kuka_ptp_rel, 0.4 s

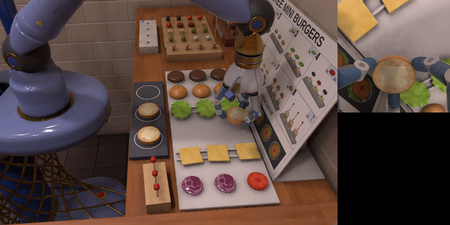R joints 11 40 10 78 -7 63 -125, 606 -47 960, 0 0 -100, -57 82 0, 54, tips 0 -35 147, 31 18 147, -30 17 146. Torso joints 530. Base. Camera 494 -612 1435, -9 76 -65, 99 10 -2

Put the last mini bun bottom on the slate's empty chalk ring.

PTP_REL {A1 -3.38, A2 -10.15, A3 -1.90, A4 17.64, A5 2.57, A6 -7.68, A7 15.83}
GRIP(38.8)
SET_middle({middle_x -1.1, middle_y 0.6, middle_z 0.4})
